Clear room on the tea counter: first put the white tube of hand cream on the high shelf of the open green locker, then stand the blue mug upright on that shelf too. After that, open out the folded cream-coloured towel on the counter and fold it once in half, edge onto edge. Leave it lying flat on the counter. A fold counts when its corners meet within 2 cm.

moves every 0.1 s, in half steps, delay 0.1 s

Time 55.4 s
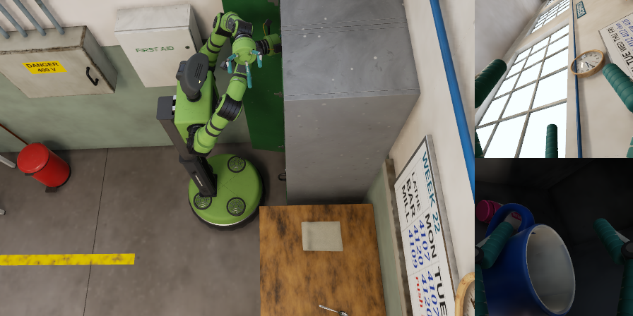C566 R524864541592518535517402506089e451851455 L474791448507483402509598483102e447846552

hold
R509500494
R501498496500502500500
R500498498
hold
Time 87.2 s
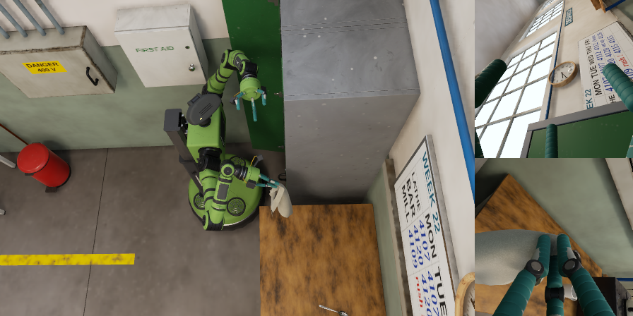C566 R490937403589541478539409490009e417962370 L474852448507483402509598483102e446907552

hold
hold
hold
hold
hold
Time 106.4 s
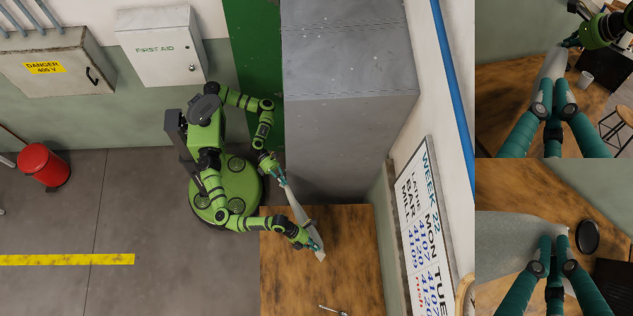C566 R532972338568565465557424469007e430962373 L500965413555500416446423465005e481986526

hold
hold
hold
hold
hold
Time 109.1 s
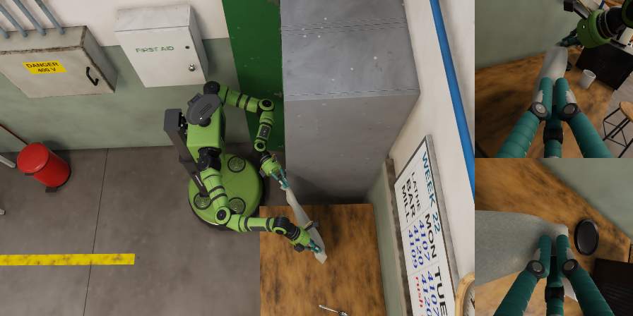C566 R533973335567565464557424469007e432962373 L502966409553500415442427464005e481984525

R496532466496496502500 L499540460510506487500
R478542471494494503500 L481550468508506491500
R461548474492490506500 L462556473507506493500
R439552478489484509500 L437558476508508494500
R419556478488478510500 L419560478511512494500
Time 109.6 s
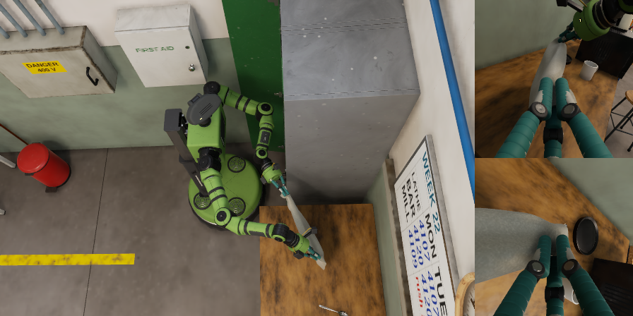C566 R531980329567565464559424474007e431964373 L500974402549501413435434463005e479985521

R405560481486476512500 L408564484513514495500
R399564487486474512500 L405570493513516495500
R398570491486476512500 L408578498511518494500
R401574497486476512500 L412584502510518495500
R402576498486476512500 L417588504510520495500
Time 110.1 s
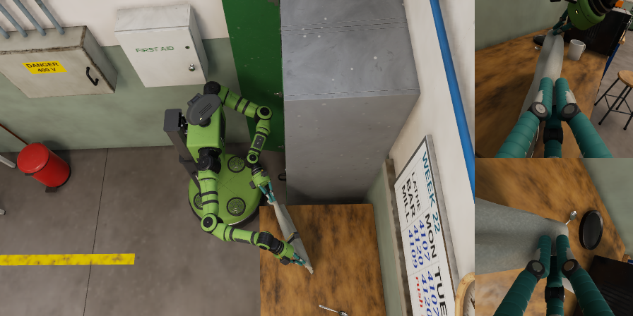C566 R513992326568567469568427491007e414972369 L483987399540506409429439465005e477991519

R402578498486476512500e407544508 L417590504510520495500
R401578494486474512500e411542512 L418594502510520495500
R401578494486474512500e416542516 L419598504508520494500
R404578494486474512500e421538519 L422600503508520494500
R408580495488476510500e427538522 L424602505508522494500
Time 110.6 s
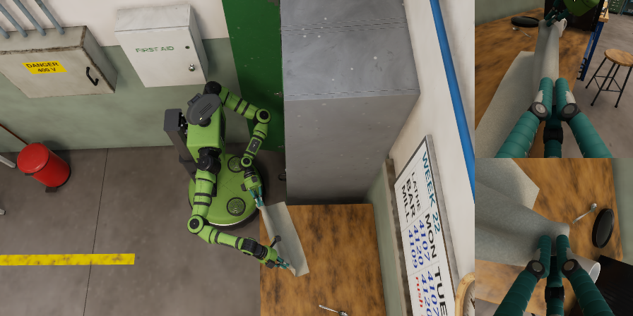C566 R494999325567569473573432509007e396980370 L467999400528510405423444471005e475999520

R411582495492482509500 L427602505510522493500
R415586497 L429604505510522493500
R422592498497494503500 L434606503510522493500
R429592499 L439604503508520494500
R443582499e457528525 L449590504507518496500
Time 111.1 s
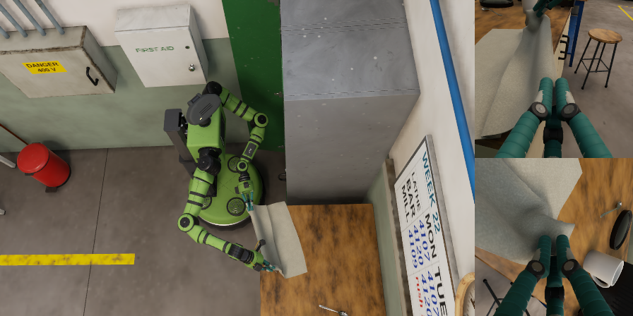C566 R478999324567570476574436519007e382987375 L454999400515515402417449480005e471999521

R456566500 L460572504506514497500
R473542499 L476546502504510498500
R487524499
hold
hold
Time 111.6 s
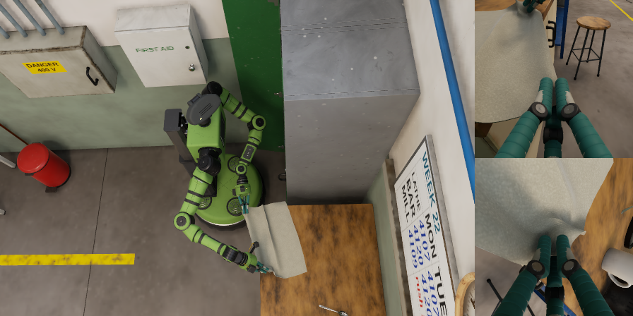C566 R471999324567570476574436519007e376990378 L447999400507517402414451485005e467999521

L501500501
hold
R500500500
hold
R500500500500500500515
R500498500
R500496500501500499532
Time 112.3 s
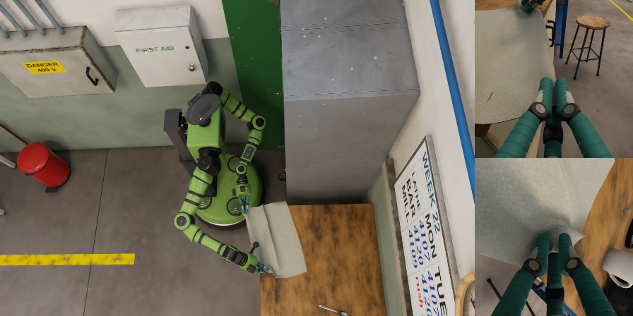C566 R471999324567570476574436519020e376990378 L447999400507517402414451485005e467999521

R500490500507502498500
R501484501513506498529
R505470510516506498500
R511456524520502499527
R524442550521496501500e511486491
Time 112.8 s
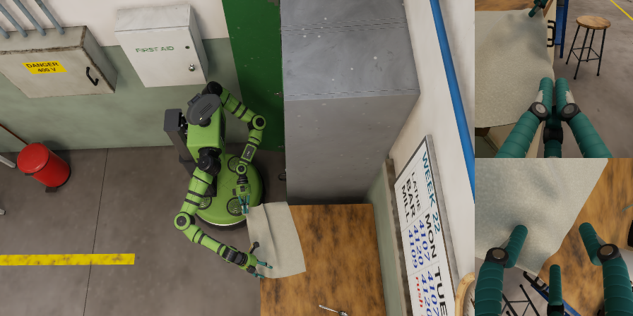C566 R471999324567571479574434513065e376990378 L447999400507517402414451485005e467999521

R540440580524492504514e515484490
R557456606521486504500e519486488
R567480621517484505504e524486487
R573498630513480504500e527490487
R576506635513480504503
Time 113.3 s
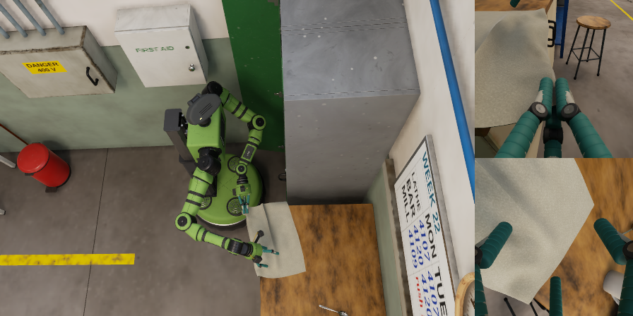C566 R480999341566574493575434509090e379987376 L447999400507517402414451485005e467999521

R576508638511478503500
R576508638511478503504
R576510638510478504500
R574512634510480504500e567480478
R565528623510482504500
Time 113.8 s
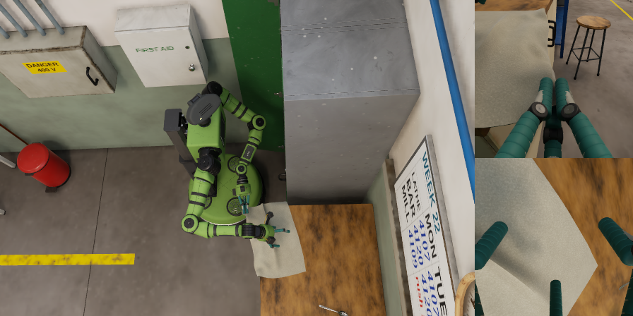C566 R494999367564576507575435515098e387983372 L447999400507517402414451485005e467999521

R554542606509486503500
R534552574
R518552545
R506546522
R502536510
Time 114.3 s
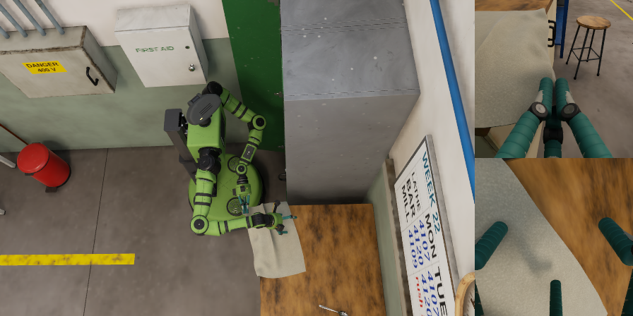C566 R503999384562577515575436518098e397980370 L447999400507517402414451485005e467999521

R499526504500498500500
hold
R500506500
hold
hold
hold
